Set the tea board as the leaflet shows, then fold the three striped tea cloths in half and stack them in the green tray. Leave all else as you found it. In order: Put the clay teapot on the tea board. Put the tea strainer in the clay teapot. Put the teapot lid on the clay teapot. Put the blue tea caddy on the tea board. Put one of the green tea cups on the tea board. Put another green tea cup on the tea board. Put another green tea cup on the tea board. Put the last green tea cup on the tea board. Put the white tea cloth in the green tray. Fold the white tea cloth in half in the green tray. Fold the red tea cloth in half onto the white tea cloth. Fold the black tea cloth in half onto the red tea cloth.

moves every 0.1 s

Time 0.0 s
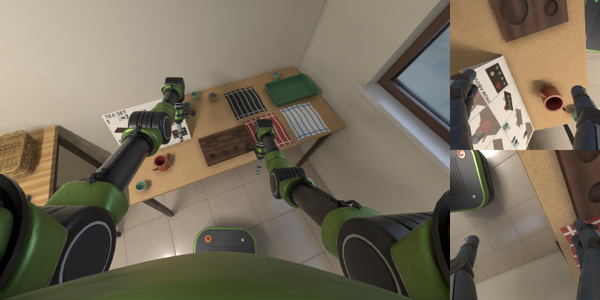C561 R546727359500600500503500600126t500425646i512574647m488574647e552640295 L444695392500600500497500400126t500575645i512426647m488426647e444609328

R500499499 L500498496
B501504505
B503514516
B507528532
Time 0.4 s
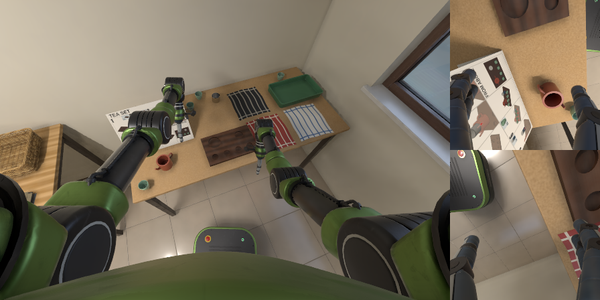C561 R542728360499600500502500600126t500425646i512574647m488574647e549640296 L440695392499600500498500400126t500575645i512426647m488426647e442608328

B509541547
B511551559
L493501499 B512558566
B513561569
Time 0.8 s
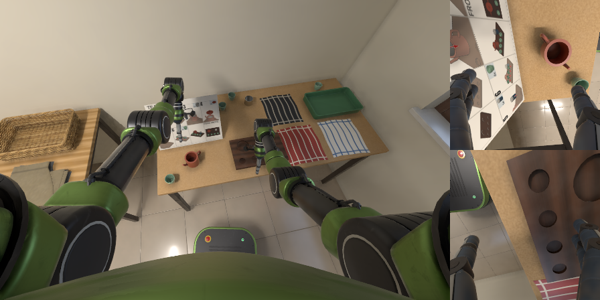C561 R540726361500600500500500600126t500425646i512574647m488574647e552638295 L436694391500600499500499400126t500575645i512426647m488426647e445606327

B512559568
B510553562
B508543551
B507531537
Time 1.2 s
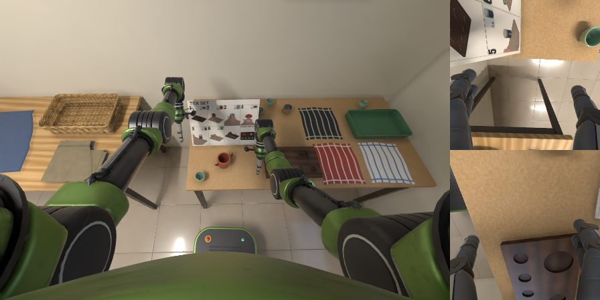C562 R542729354501600500501500600126t500425646i512574647m488574647e553642289 L439697386501600500499500400126t500575645i512426647m488426647e445610322

B504518521
hold
hold
hold
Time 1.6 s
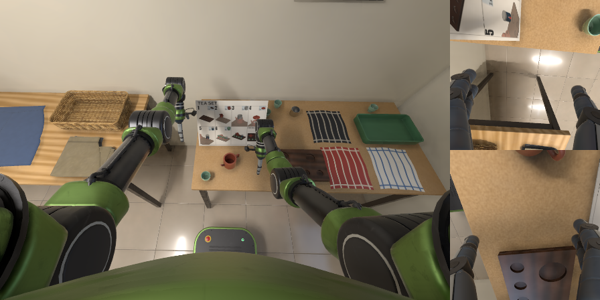C561 R547729362500600500503500600126t500425646i512574647m488574647e552642298 L444697395500600500497500400126t500575645i512426647m488426647e445610331

hold
hold
hold
hold
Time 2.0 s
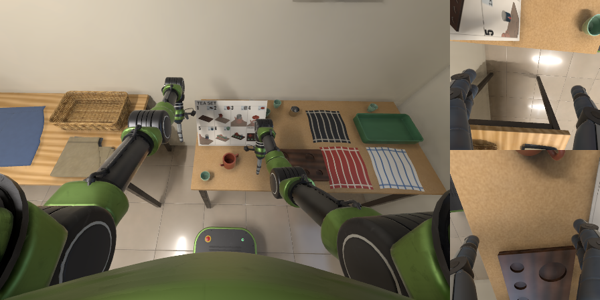C561 R545725360500600500502500600126t500425646i512574647m488574647e551638296 L442693392500600500498500400126t500575645i512426647m488426647e444606329

hold
R502499498
hold
hold
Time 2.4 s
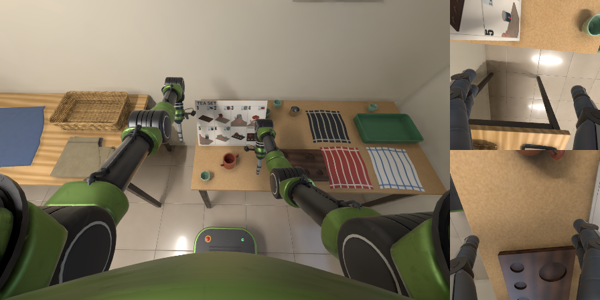C561 R545725360500600500502500600126t500425646i512574647m488574647e551638296 L443693392500600500498500400126t500575645i512426647m488426647e444606328

hold
hold
R497499500501498501500 L498500497501501499500
R495498501502496503500 L498502497502502499500
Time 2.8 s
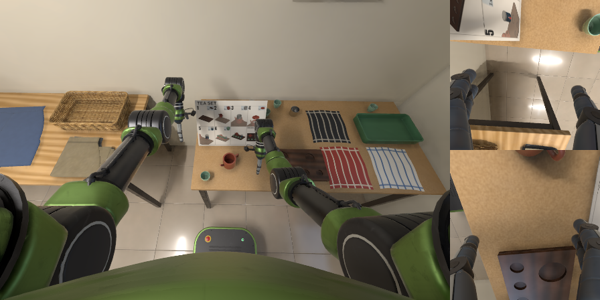C561 R545725360500600500501500600126t500425646i512574647m488574647e552638296 L443693392500600500497500400126t500575645i512426647m488426647e444606328

R491498503504492505500 L496506497504504498500
R488498505506489506500t500501500i500499500m500499500 L495509497505506497500
R484497506508486508500 L493511497506508496500
R482496507509484509500 L491511498507509495500
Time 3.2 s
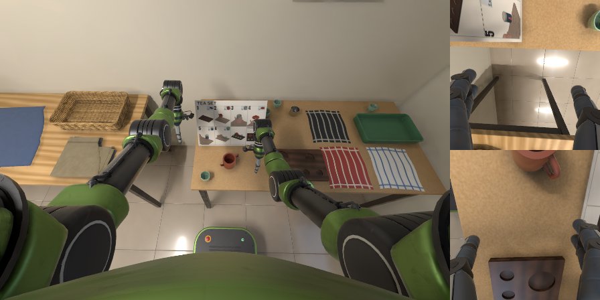C561 R540725362492599506489493599126t500426646i512573647m488573647e551639294 L441696392504600505491505401126t500575645i512426647m488426647e443612325

R481495507509482510500 L490512497508510495500
R480494507509481509500t500501500 L490511496508510495500
R480494505509481509500 L490511494508511496500
R480493504509481509500 L491510494507511497500
